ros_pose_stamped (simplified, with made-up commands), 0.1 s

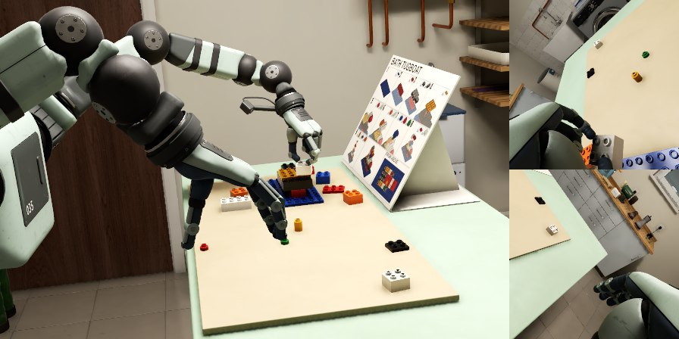R 464 -371 213, 0 0 -100, 98 21 0, 81, tips 13 -10 103, 18 89 104, 3 89 105, -11 90 102. L 598 306 100, -1 -2 -100, -57 82 -1, 17, tips 14 -19 91, 14 -58 92, 5 -38 53, -8 -36 47. Base. Camera 496 -1109 490, 0 96 -27, 100 -2 -8
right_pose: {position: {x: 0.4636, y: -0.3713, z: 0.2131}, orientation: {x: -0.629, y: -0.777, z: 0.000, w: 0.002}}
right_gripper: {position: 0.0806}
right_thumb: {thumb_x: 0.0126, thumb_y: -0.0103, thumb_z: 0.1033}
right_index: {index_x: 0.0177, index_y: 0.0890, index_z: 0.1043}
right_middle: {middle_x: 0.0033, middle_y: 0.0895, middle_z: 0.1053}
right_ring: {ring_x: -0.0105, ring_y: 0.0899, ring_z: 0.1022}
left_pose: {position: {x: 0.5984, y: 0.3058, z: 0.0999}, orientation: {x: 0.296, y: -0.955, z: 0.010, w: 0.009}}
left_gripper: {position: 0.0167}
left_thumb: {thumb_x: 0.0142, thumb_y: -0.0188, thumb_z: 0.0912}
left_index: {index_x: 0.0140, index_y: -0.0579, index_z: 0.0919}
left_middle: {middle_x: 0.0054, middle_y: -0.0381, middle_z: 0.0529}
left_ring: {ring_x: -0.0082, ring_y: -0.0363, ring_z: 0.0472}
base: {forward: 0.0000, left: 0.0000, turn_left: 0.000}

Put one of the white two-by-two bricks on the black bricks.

right_pose: {position: {x: 0.4635, y: -0.3713, z: 0.2132}, orientation: {x: -0.629, y: -0.777, z: 0.000, w: 0.002}}
left_pose: {position: {x: 0.5894, y: 0.3614, z: 0.1024}, orientation: {x: 0.354, y: -0.935, z: 0.010, w: 0.015}}
left_gripper: {position: 0.0012}
left_thumb: {thumb_x: 0.0150, thumb_y: -0.0298, thumb_z: 0.0870}
left_index: {index_x: 0.0160, index_y: -0.0461, index_z: 0.0867}
left_middle: {middle_x: 0.0055, middle_y: -0.0381, middle_z: 0.0528}
left_ring: {ring_x: -0.0082, ring_y: -0.0363, ring_z: 0.0471}
